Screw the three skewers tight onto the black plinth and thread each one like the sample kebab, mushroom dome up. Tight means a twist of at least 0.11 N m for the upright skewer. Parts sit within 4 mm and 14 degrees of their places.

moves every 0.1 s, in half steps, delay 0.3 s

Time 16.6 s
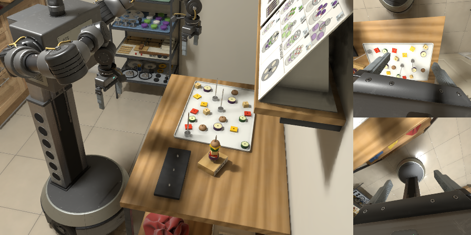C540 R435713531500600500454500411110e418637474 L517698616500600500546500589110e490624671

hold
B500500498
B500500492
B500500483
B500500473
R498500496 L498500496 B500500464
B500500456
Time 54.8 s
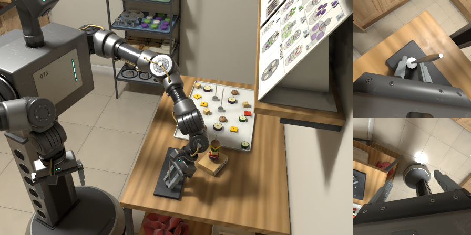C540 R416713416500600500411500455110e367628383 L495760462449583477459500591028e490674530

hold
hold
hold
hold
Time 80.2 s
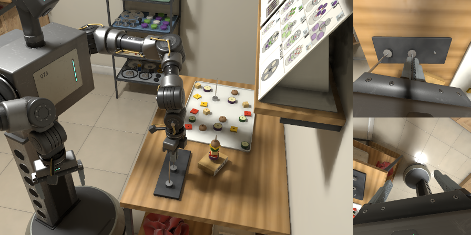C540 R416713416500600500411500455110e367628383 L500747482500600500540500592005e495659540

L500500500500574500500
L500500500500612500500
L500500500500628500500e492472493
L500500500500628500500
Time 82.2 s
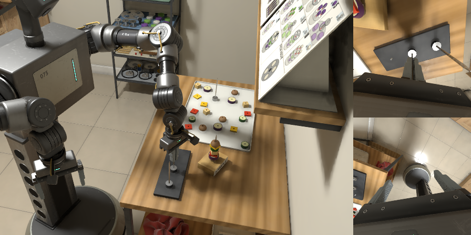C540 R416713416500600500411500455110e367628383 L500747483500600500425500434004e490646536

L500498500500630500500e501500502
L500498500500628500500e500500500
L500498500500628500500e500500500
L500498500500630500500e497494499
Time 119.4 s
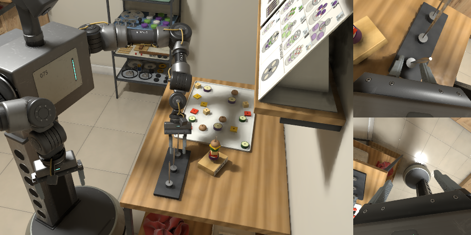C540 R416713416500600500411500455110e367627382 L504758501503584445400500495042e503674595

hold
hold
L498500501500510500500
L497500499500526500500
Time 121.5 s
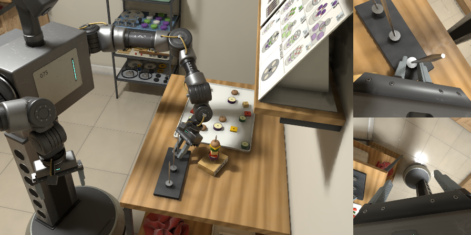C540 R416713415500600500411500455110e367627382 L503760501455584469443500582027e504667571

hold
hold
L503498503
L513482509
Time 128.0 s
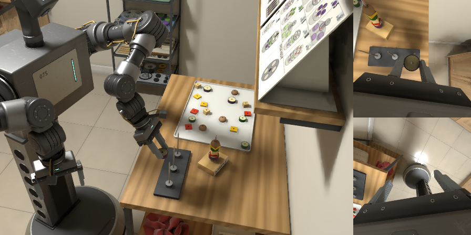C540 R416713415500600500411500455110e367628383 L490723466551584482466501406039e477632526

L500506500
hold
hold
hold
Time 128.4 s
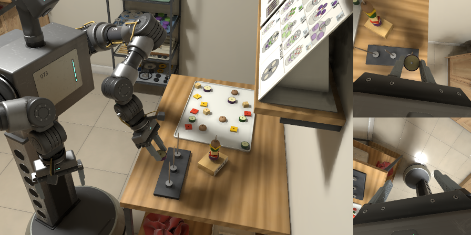C540 R416713416500600500411500455110e367628383 L490724465552584482467500405039e475633523

L513500499
L523500494
L532502492
L533502489
L527504492
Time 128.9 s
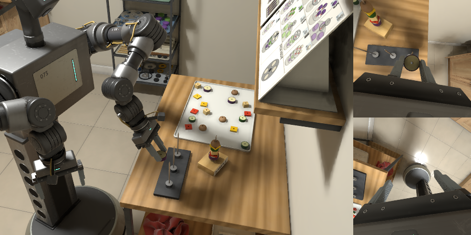C540 R416713416500600500411500455110e367628383 L490724465552584482467500406039e476633523

L519504493
L510506498
L504508500
L500514500
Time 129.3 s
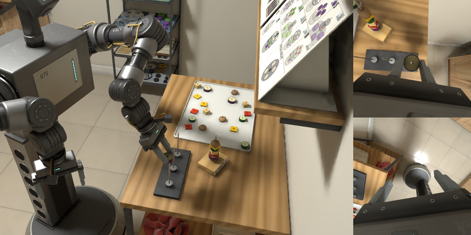C540 R416713416500600500411500455110e367628383 L496725463551584483467500405039e477635524

L500518500
L500530500
L500542500
L500562500
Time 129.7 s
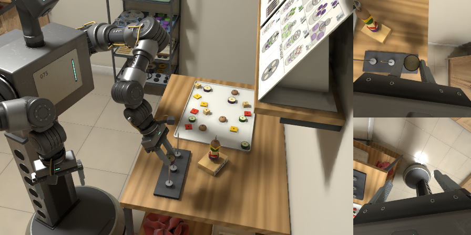C540 R416713416500600500411500455110e367628383 L498727463552584483467500405039e478637524

L500574500
L500582500
L501582502
L498574501
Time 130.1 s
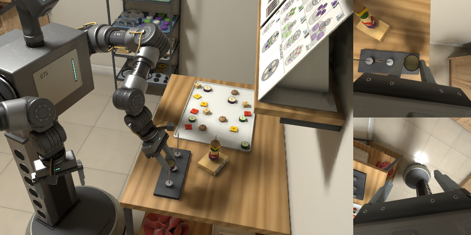C540 R416713416500600500411500455110e367628383 L498734462552584483467500405039e479643522

L498560501e509560496
L498540501
L501526502
L501512502
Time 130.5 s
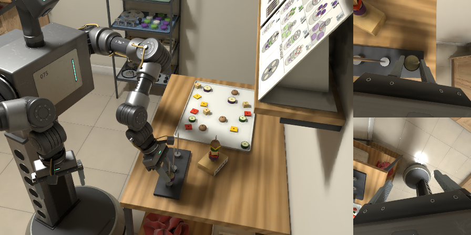C540 R416713416500600500411500455110e367628383 L498751463552584483467501405039e480655519

hold
hold
hold
L500500500500500500515
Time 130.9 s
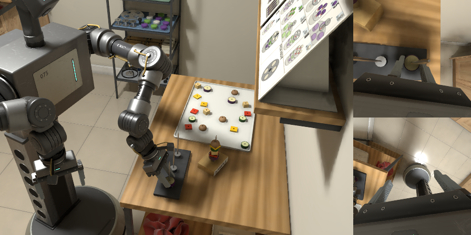C540 R416713416500600500411500455110e367628383 L498757462552584482467500405039e481661519

hold
hold
hold
L498496501
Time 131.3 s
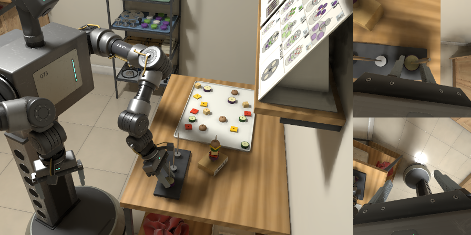C540 R416713416500600500411500455110e367628383 L498757463552584482467500405048e481661519

L486480504
L472462511
L458448524500498500500
L457450540500496500500
L475466569500494500500e505452520
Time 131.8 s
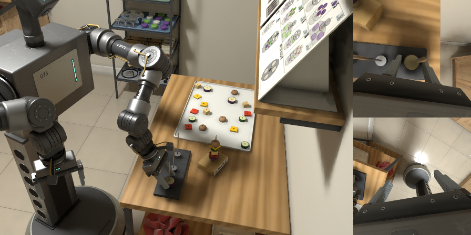C540 R416713416500600500411500455110e367628383 L497756463552584482467500405054e481660519

L497486598500490500500e513452532
L515500617501486502500e526466547
L516504625501484502500e535480556
L517504627501484502500e537490560
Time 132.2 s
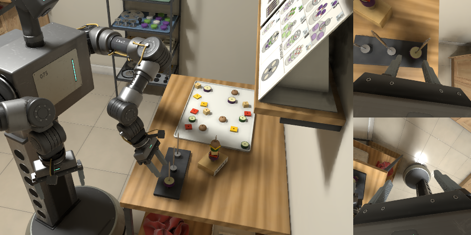C540 R416713415500600500411500455110e367628383 L489746470552583483469500405054e481652521

L517504627502484499500e533488557
L520502623502486499500e525480554
L522504622502486499500e529484562
L536504620501484502500e537492584
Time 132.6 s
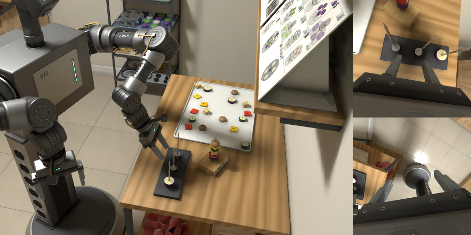C540 R416713416500600500411500455110e367628383 L492747493553584488478499402054e487646531

L550504613501484502500e541500602
L569502605500484500500
L577502599500484500500
L581502593500484500500
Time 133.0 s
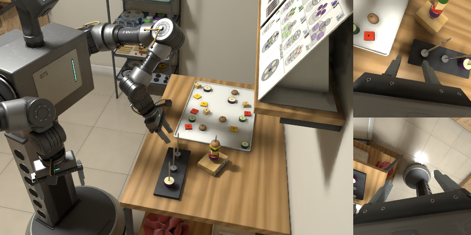C540 R416713415500600500411500455110e367628383 L497747517554584493488500401054e493644544

L582502592502484499500e519520646
L582502592500484500500e510538650
L582502592500484500500e500540648
L583502594500484500500e490544639
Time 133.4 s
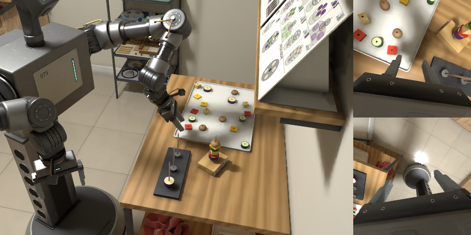C540 R416713416500600500411500455110e367628383 L511748537554584499498500400054e501645569

L583502594500486500500e481538621
L582502592499486498500e476536606
L582500592499484498500e474532591
L582500592499484498500e477534575
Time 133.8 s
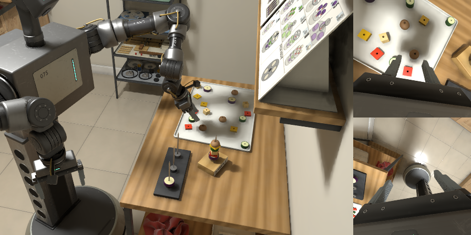C540 R416713416500600500411500455110e367628383 L528748555554584505509500400054e501652598

L582500590500484500500e476538566
L582502592502486499500e478532552
L581504593500486500500e486520535
L583500587499486498500
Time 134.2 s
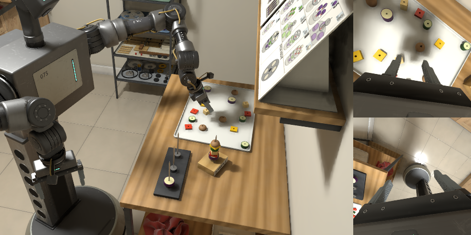C540 R416713416500600500411500455110e367628383 L544749573553584511520500402054e496659617

L583500587499484498500
L578506583501484497500
L569514576501486497500
L549526552
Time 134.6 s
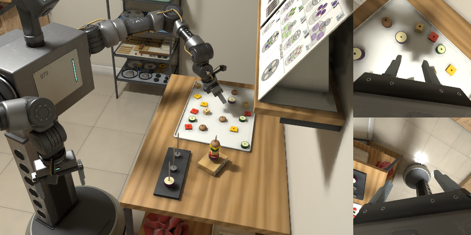C540 R416713416500600500411500455110e367628383 L560749591551584516529500404054e493663625

L526532528500496500500
L509524505
hold
hold
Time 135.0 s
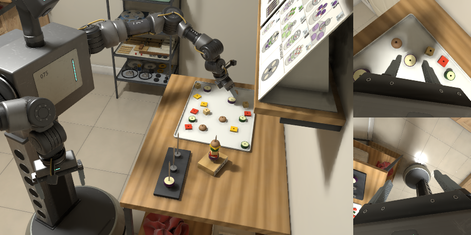C540 R416713416500600500411500455110e367628383 L574752606550584521538500408054e494667624

hold
hold
L499520498
L497540495
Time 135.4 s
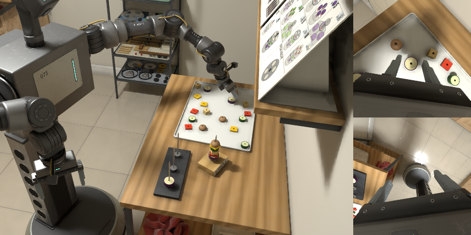C540 R416713416500600500411500455110e367628383 L575755607550584521538500408054e495668623

L497546495
L498534496
L499518498
hold
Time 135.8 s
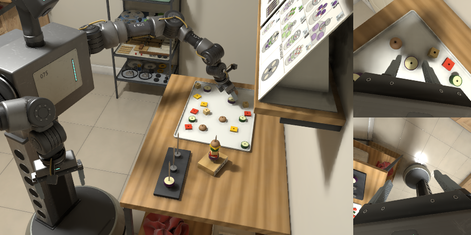C540 R416713416500600500411500455110e367628383 L575758607550584521539500408054e495670622

L500500500
L500500500500500500460
L500500500500500500460
L500500500500500500460
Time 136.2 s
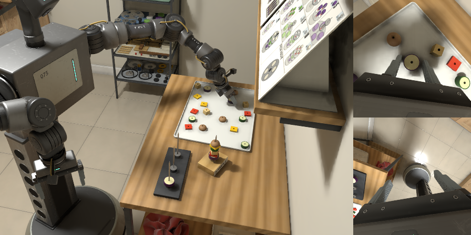C540 R416713416500600500411500455110e367628383 L575763606550584521539500408054e495673621

L500500500500500500460e502494499
L500498500500500500490e502494499
L500498500500500500490e502494499
L500496500500500500490
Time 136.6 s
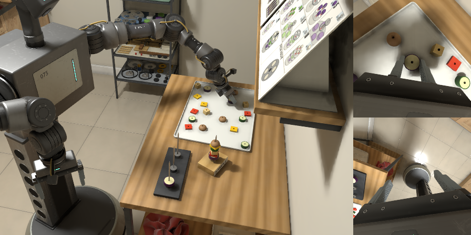C540 R416713416500600500411500455110e367628383 L575763606550584521538500408038e495673621

L499478498
L494454492
L479440470500504500500
L460440443500508500500
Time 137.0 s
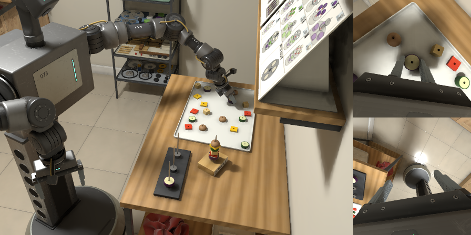C540 R416713416500600500411500455110e367628383 L575763606550584521538500408038e496672620

L447450419500512500500
L441460406500512500500
L437470402500514500500e510474478
L436472400501514502500
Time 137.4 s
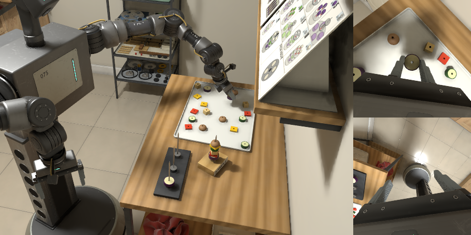C540 R416713416500600500411500455110e367628383 L571753601551584520536500407038e494667623

L435472402501514502500
L434470401501514502500
L434470401500514500500
L436470400500514500500e520468433
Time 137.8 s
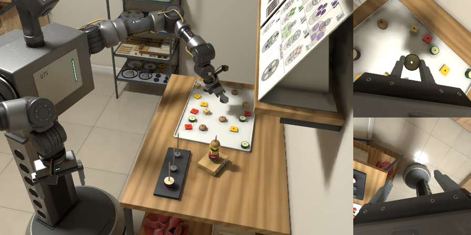C540 R416713416500600500411500455110e367628383 L559746583553584515527500404038e495662620

L435470398500514500500e519448416
L435470398501512502500e516446411
L433470399501512502500e509438401
L434470401501514502500e503442402
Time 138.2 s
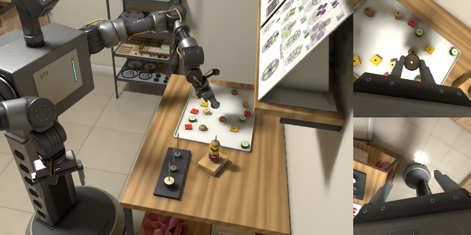C540 R416713416500600500411500455110e367628383 L546740563554583510518500402038e499657611

L435470402500514500500e493430395
L435470402501514502500e489442395
L435470402501514502500e483448398
L434470401501514502500e473448395
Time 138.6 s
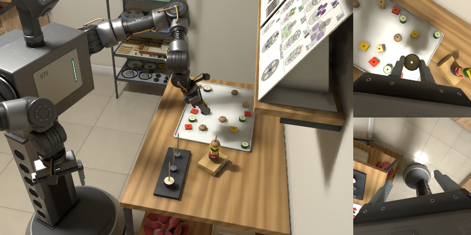C540 R416713416500600500411500455110e367628383 L534734544555583505509500400038e501646592

L435470402498514501500e465448397
L435472402500514500500
L433478403500514500500
L434484401500514500500e451468399
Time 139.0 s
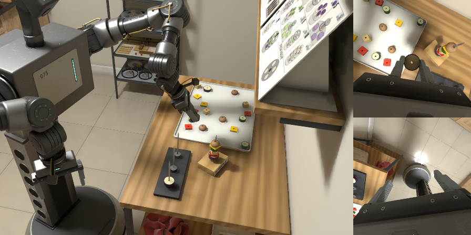C540 R416713416500600500411500455110e367628383 L521728525555584500500500400038e497635571

L434492401498514501500e445470400
L437494403500512500500e449482409
L443496416500512500500e462498427
L452498430498510501500e469502442
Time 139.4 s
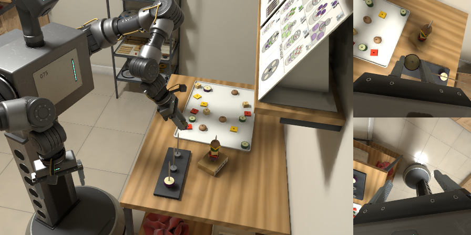C540 R416713416500600500411500455110e367628383 L507724505554584495490500400038e489628551

L466500452498508501500
L479500468
L491502485
L497504495500502500500
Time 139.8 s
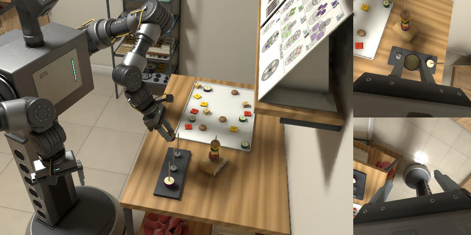C540 R416713415500600500411500455110e367628383 L496723488554584491482500402038e480626535

hold
L501504502
hold
hold
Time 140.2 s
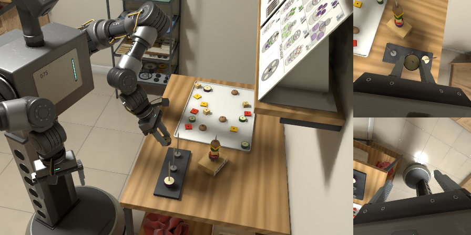C540 R416713416500600500411500455110e367628383 L493723484553584489480500402038e478626532

hold
L511502499
L523502498
L533504496
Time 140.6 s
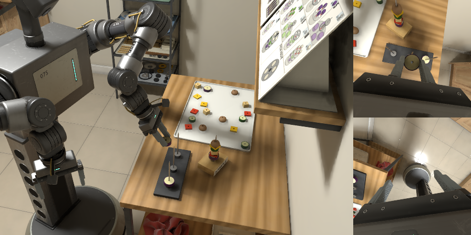C540 R416713416500600500411500455110e367628383 L493724484553584489480500402038e479627532

L532504494
L526504494
L518504496
L510506498
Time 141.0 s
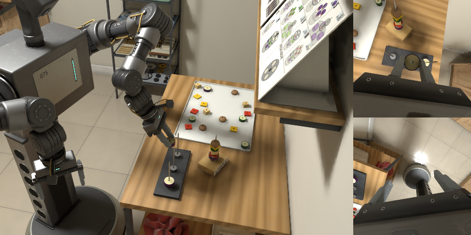C540 R416713416500600500411500455110e367628383 L498725483553584489480500402038e480628533

L504508500
L501512502
L501518502
L500530500
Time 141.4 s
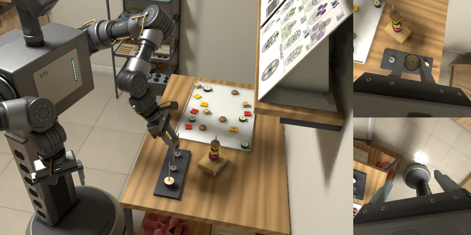C540 R416713416500600500411500455110e367628383 L501726482553584489480500402038e482630534

L500542500
L497560499e505542478
L500574500e506552475
L500582500
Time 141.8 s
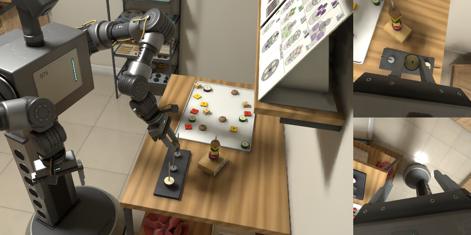C540 R416713416500600500411500455110e367628383 L501730482553584489480500402038e483632533

L500584500
L498574501e512568488
L499562503e517570499
L500540500
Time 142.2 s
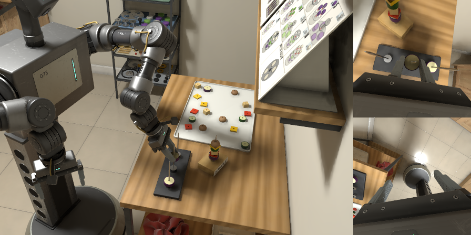C540 R416713416500600500411500455110e367628383 L501745482553584489480500402038e484642529

L500524500
L500510500
hold
hold
